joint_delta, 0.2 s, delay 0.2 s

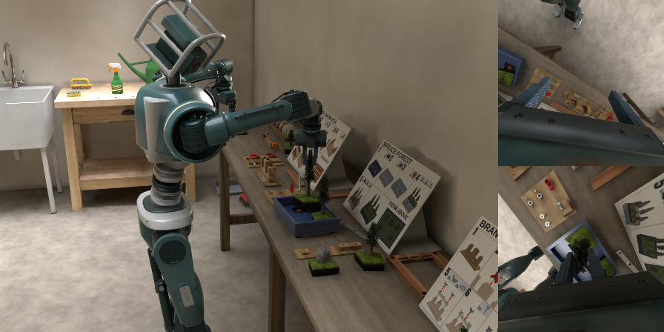R joints 102 3 -113 70 -69 66 -6, 523 44 210, 5 13 -99, 92 -39 0, 25. L joints 111 90 -88 138 -73 105 -113, 269 329 314, 0 0 -100, -29 96 0, 110. Torso joints 506. Base. Camera -241 -1736 877, 27 90 -34, 96 -28 0

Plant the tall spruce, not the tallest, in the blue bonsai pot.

R489497495496493492500475 L500500500499499500499500 B500500500
